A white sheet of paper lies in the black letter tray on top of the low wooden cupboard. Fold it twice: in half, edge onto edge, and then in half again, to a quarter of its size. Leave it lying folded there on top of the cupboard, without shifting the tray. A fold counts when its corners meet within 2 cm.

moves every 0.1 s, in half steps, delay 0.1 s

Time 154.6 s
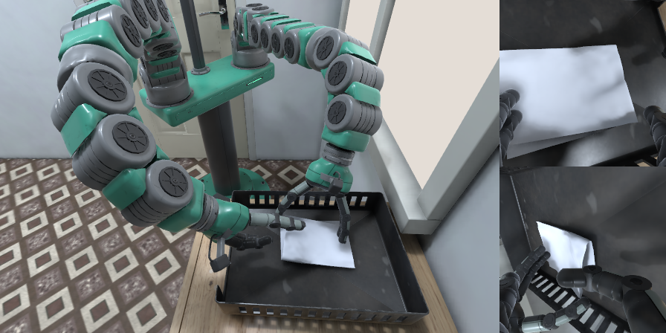C542 R502609321564576514423564506067t500425646i512487626m488531647e440528365 L527619335467585460407478531126t500573646i512428647m488429647e535555424

hold
R485490488t500513501i500548520m500523500 L499486503499500498500
R472482478498502501500t500514500i500573520m500528500 L500464504498500494500
R475486483t500506499i500570516m500531499 L502444506498496485500e463428512
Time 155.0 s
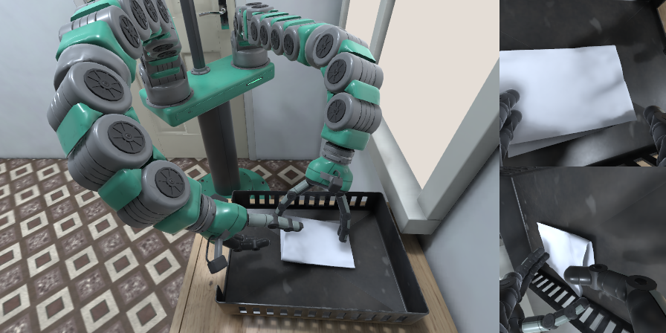C542 R500608319564576514423564506074t500431647i512504638m488540647e440528365 L527617335468585459407480531126t500572646i512428647m488429647e534553424

Rt500496498i500547503m500521499 L503438512498492475500
Ri500523498m500513499 L501430516498492468500
R502500499t500496500m500506500 L504436517499492465500
Ri500505499 L502458511499494477500
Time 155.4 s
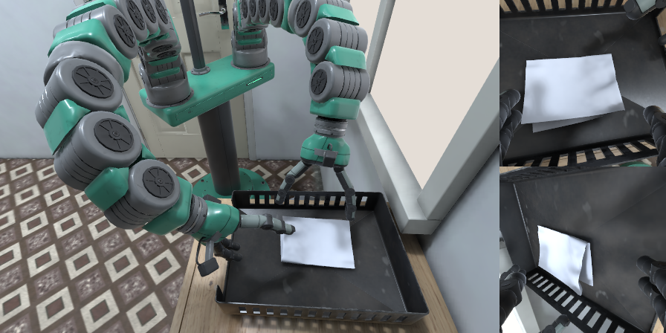C542 R498607318564576513423563506117t500432645i512565647m488567647e438528364 L528604337486589456404497527126t500572646i512429647m488428647e526534428

L504480502m500501500
hold
hold
hold
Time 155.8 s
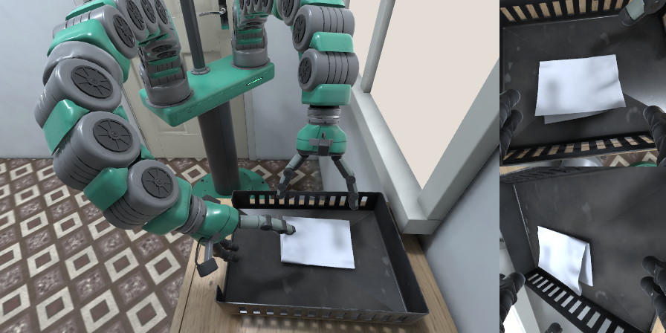C542 R498607318564576513423563506120t500431646i512568647m488568647e438528364 L529601338493590456403504525126t500572646i512429647m488430647e521527430

hold
Rt500496500i500490501m500490501
Ri500480504m500480504
Ri500480503m500480503
Ri500480502m500480502
Ri500480500m500485500
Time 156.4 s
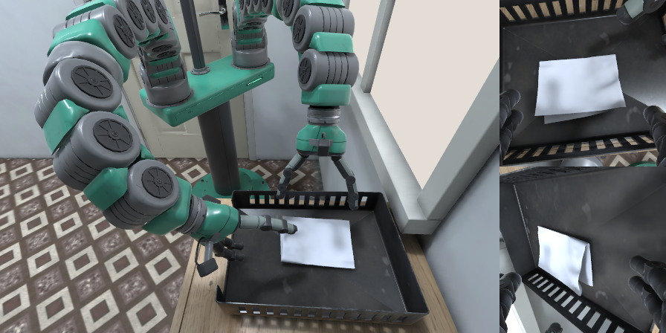C542 R498607318564576513423563506109t500427646i512553649m488553649e438528364 L529601338493590456403504525126t500572646i512429647m488430647e521528430

Ri500480499m500488499
Ri500480498m500491498
Ri500481497m500493498
Rt500499500i500481495m500494498
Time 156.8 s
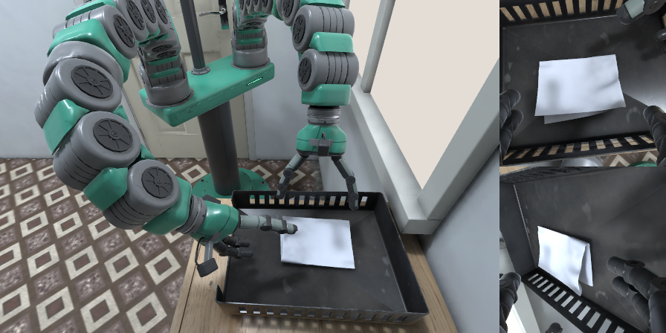C542 R498607318564576513423563506090t500427646i512530649m488537649e438528364 L529601338493590456403504525126t500572646i512429647m488430647e521528430

Rt500498499i500481494
Rt500497499i500482493 L500500500
Ri500483492
R503502501i500484491 L500502500501500497500
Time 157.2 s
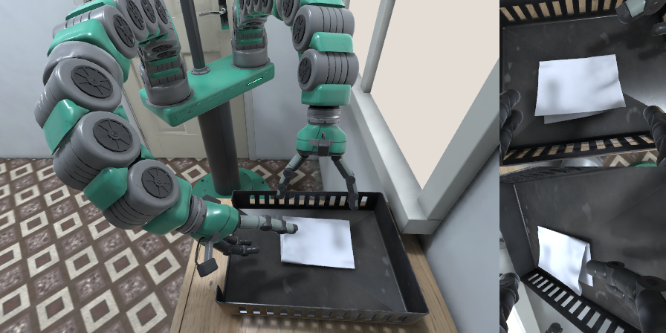C542 R498607318564576513423563506078t500425645i512508643m488532647e438528364 L529601338493590456403504525126t500572646i512429647m488430647e521528430

R514514510499504498500i500486491 L503508498500494493500
R527526521497510499500i500489491 L507516496500488488500
R534532528497512499500i500493492 L507522496498484485500
R533530526496512500500i500495493 L508524495496482483500
